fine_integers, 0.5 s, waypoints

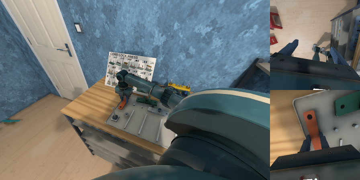R 529 -349 850, 0 0 -100, -90 -44 0, 30. L 365 300 1076, 17 3 -99, 17 -99 0, 110. Base. Head -42 38. Camera 94 -58 1357, 58 -53 -62, -67 -74 0
52921,-34908,85010,-26673,16534,-15,2965,36502,30038,107633,-31026,-2644,-2690,10953,0,0,0,-7335,6657

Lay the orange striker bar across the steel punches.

52627,-35648,92557,-26948,16063,-37,0,36484,30058,107636,-31029,-2644,-2697,10953,-2,-6,-3,-7321,6657
